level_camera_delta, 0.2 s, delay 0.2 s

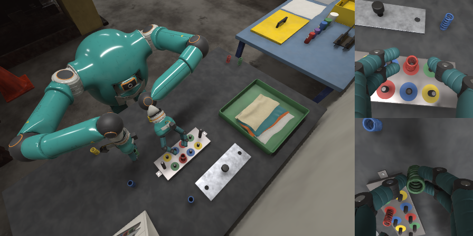R -214 634 223, 0 100 0, -46 0 89, 15, tips 0 -17 146, 12 13 146, -12 16 147. L -29 651 246, 48 68 -56, -72 -6 -70, 37, tips 0 27 146, 12 -27 146, -12 -27 146. Base. Camera 777, -5 86 52, 100 5 0

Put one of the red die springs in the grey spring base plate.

R500500500500500500485t500509497i500496499m500490496 L486481535499481521501t500500500i500500500m500500500 B500500500
